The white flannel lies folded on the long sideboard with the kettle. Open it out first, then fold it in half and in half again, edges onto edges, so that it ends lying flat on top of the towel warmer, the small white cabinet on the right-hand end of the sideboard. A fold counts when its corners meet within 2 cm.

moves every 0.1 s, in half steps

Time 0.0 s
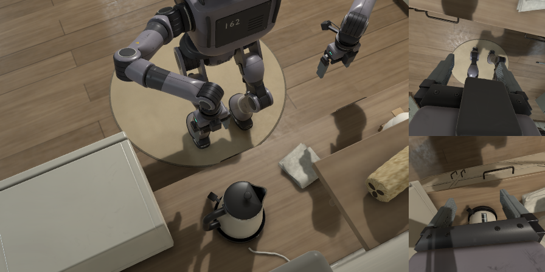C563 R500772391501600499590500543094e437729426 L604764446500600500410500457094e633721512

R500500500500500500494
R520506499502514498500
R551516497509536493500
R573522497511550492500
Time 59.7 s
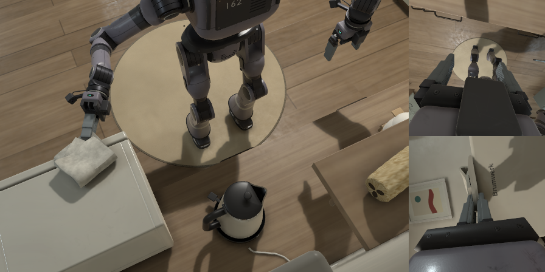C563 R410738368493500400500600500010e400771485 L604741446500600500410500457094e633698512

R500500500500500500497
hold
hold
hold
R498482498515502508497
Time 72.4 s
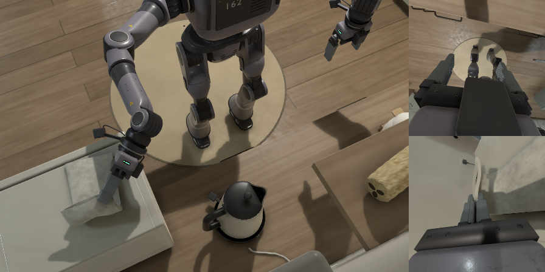C563 R433718318450538422477581554007e434710426 L604741446500600500410500457094e633698512

R478500553500508500500e445496530
R480506552498506498500e450496527
R483510548496504497500
R481514546496504497500
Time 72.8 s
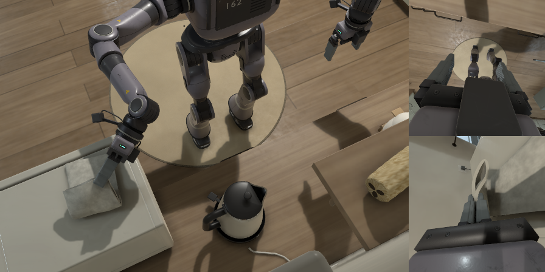C563 R429720329448536423479582553007e423710432 L604741446500600500410500457094e633698512

R481518544496502499500
R486520538496502499500
R489518533496502497500
R490518529496500497500
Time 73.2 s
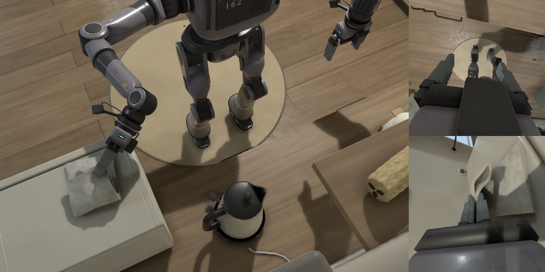C563 R427723337447535422481584551007e415714437 L604741446500600500410500457094e633698512

R490518527496500497500
R493512517
hold
hold
hold
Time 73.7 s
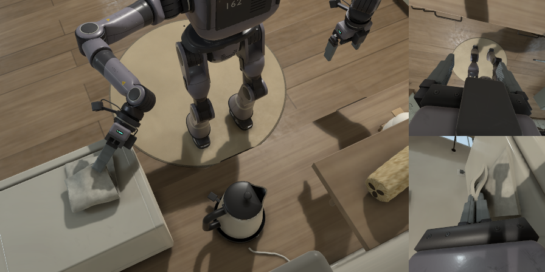C563 R425725339448534422481585549007e411716440 L604741446500600500410500457094e633698512

hold
hold
R499504508497504493500
R497510518492508487500
R497512524490510484500
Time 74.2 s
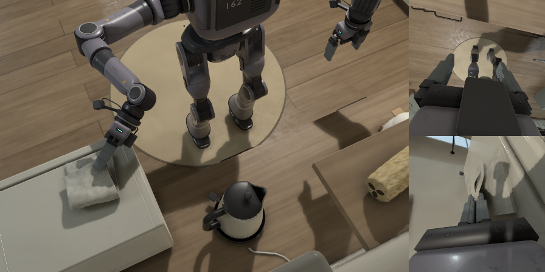C563 R425727342447534423488588547007e410717440 L604741446500600500410500457094e633698512

R497514522490508484500
R500512516494506487500
R498512512496506489500
R501512510495506491500
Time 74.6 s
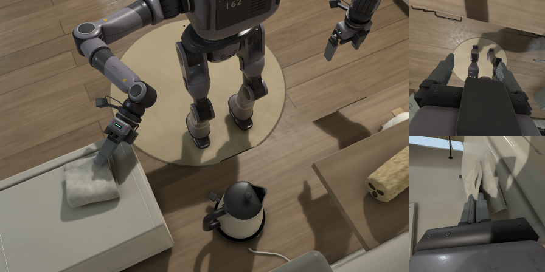C563 R425729345446535423498590543007e408719442 L604741446500600500410500457094e633698512

R499514510495506491500
R499508506
R499504504498500498500
hold
